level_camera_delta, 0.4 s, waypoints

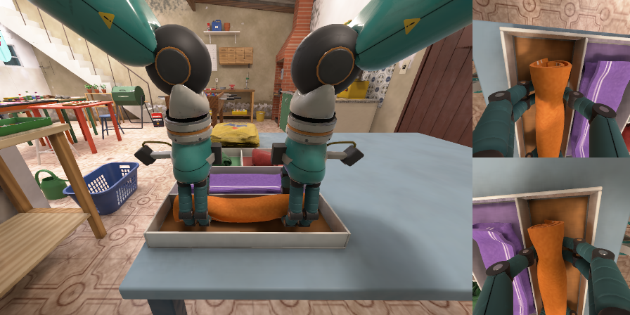R 100 214 250, 0 99 14, 0 14 -99, 29, tips 0 -24 145, 12 22 146, -12 22 146. L -64 214 251, 0 99 14, 1 -14 99, 28, tips 0 23 145, 12 -22 147, -12 -22 147. Base. Head 0 24. Camera 250, 0 41 91, 100 0 0

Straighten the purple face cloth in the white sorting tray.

R500496501501500500509t500496500i500505500m500504500 L500496500500500500509t500504500i500495500m500495500 B500500500
